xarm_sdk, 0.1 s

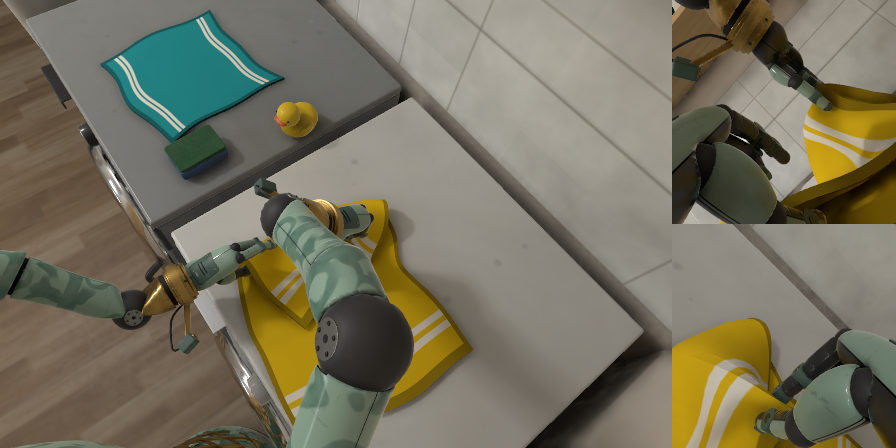R 478 -207 79, 0 -1 -100, 57 -82 1, 0, tips 13 28 105, 14 43 105, 5 38 53. L 441 -81 41, 52 -58 -62, -41 46 -78, 29, tips 13 -10 104, 13 -68 105, 5 -37 62. Camera 191 -200 710, 44 2 -90, 15 -99 6
right.set_servo_cartesian([478.4, -207.3, 79.5, 179.4, 0.1, 34.8])
right.set_gripper_position(2)
right.move_thumb(12.7, 27.6, 105.1)
right.move_index(14.2, 42.9, 105.5)
right.move_middle(5.2, 37.9, 52.7)
left.set_servo_cartesian([441.5, -80.6, 40.9, -128.3, 0.1, -138.0])
left.set_gripper_position(311)
left.move_thumb(13.1, -10.1, 104.1)
left.move_index(12.8, -67.8, 105.3)
left.move_middle(5.2, -36.6, 62.3)

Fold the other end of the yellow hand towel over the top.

right.set_servo_cartesian([478.3, -207.3, 79.6, 179.4, 0.1, 34.8])
right.set_gripper_position(1)
right.move_thumb(15.6, 55.2, 93.4)
right.move_index(19.1, 17.2, 91.2)
right.move_middle(5.2, 37.9, 52.6)
left.set_servo_cartesian([434.2, -98.0, 41.5, -128.3, 0.1, -138.0])
left.set_gripper_position(315)
left.move_thumb(13.1, -9.4, 104.0)
left.move_middle(5.0, -36.5, 61.6)
